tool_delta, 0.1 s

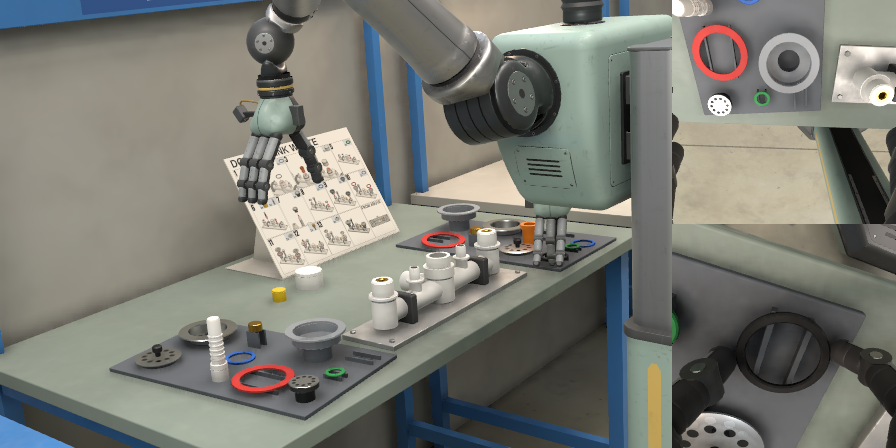R 416 614 1964, 0 100 0, -33 0 -94, 58, tips 0 -39 145, 23 101 131, 0 37 147, -23 101 130. L -113 325 1546, 0 100 0, 68 0 73, 126, tips 0 76 145, 23 -74 147, 0 -74 147, -23 -74 147. Base. Camera 641, -2 25 97, 100 9 0

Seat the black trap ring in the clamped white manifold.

R500500500500500500497t500502500i500503497m500500500r500503497 L500500500500500500500
